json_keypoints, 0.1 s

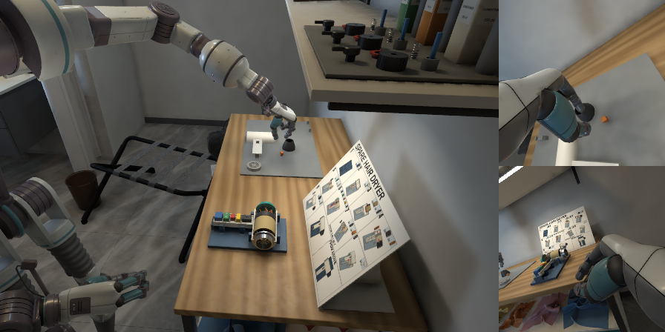R 383 3 67, 8 86 -50, 97 5 25, 6, tips 22 45 153, 30 71 155, 6 71 154. L 508 808 105, -13 16 -98, -77 -64 0, 13, tips 22 -35 153, 23 -81 155, 9 -54 93. Base. Camera 817 -338 728, -31 77 -56, 92 38 2
{"right": {"points": [373.6, -100.3, 126.4, 370.5, 2.7, 63.5, 395.7, 4.0, 69.9], "thumb": [21.6, 44.7, 153.2], "index": [29.8, 71.2, 154.7], "middle": [5.8, 71.0, 154.3]}, "left": {"points": [524.1, 789.3, 222.1, 495.7, 797.5, 104.6, 521.2, 818.6, 104.6], "thumb": [21.5, -34.5, 153.2], "index": [23.3, -81.4, 154.9], "middle": [8.7, -54.5, 92.7]}, "base": [0.0, 0.0, 0.000]}

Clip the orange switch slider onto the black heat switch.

{"right": {"points": [373.9, -100.1, 126.6, 370.7, 2.8, 63.7, 396.1, 4.2, 70.2], "thumb": [21.7, 45.2, 152.6], "index": [29.8, 71.5, 154.8], "middle": [5.8, 71.3, 154.6]}, "left": {"points": [534.7, 781.6, 188.3, 506.4, 789.8, 70.8, 531.2, 810.7, 70.8], "thumb": [21.5, -34.7, 153.2], "index": [23.2, -81.7, 154.9], "middle": [7.9, -54.3, 92.8]}}
